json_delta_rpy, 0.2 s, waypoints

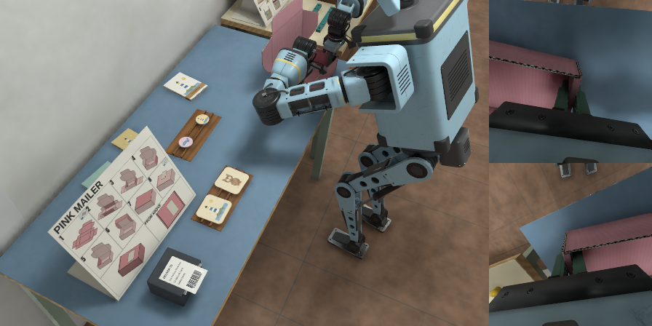R 367 -129 840, 1 -1 -100, -1 100 -1, 9. L 379 117 844, 1 1 -100, -1 100 1, 10. Base. Camera -253 1346 2041, 38 -52 -77, -81 -59 0

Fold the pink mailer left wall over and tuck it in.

{"right": {"position": {"x": -0.1, "y": -1.4, "z": -6.0}, "rotation": {"roll": -0.4, "pitch": 0.0, "yaw": 0.1}, "grip": 0.04}, "left": {"position": {"x": -0.7, "y": -0.6, "z": -15.0}, "rotation": {"roll": 0.1, "pitch": 0.7, "yaw": -0.7}, "grip": 0.05}, "base": {"forward": 0.0, "left": 0.1, "turn_left": 0.0}}
